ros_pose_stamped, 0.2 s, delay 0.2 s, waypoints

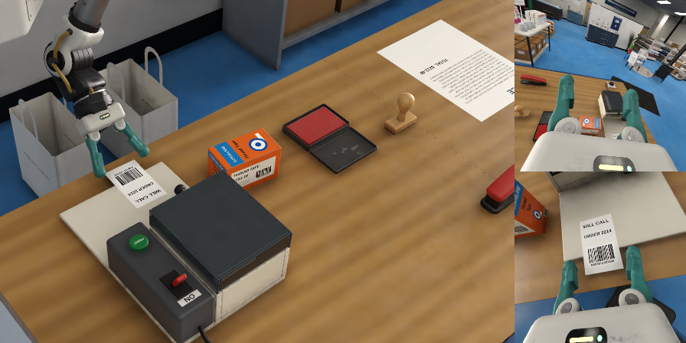R 286 -170 29, 54 -55 -64, -71 -70 0, 71. L 464 -1 412, 55 -83 -7, -83 -56 5, 72. Camera 516 -1106 951, 0 71 -70, 99 7 7
right_pose: {position: {x: 0.2858, y: -0.1703, z: 0.0292}, orientation: {x: 0.835, y: -0.351, z: 0.390, w: 0.165}}
right_gripper: {position: 0.0711}
left_pose: {position: {x: 0.4642, y: -0.0006, z: 0.4118}, orientation: {x: 0.654, y: -0.328, z: 0.593, w: 0.338}}
left_gripper: {position: 0.0720}

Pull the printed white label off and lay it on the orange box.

right_pose: {position: {x: 0.2859, y: -0.1699, z: 0.0215}, orientation: {x: 0.833, y: -0.355, z: 0.390, w: 0.166}}
left_pose: {position: {x: 0.4645, y: -0.0012, z: 0.4116}, orientation: {x: 0.653, y: -0.328, z: 0.593, w: 0.337}}
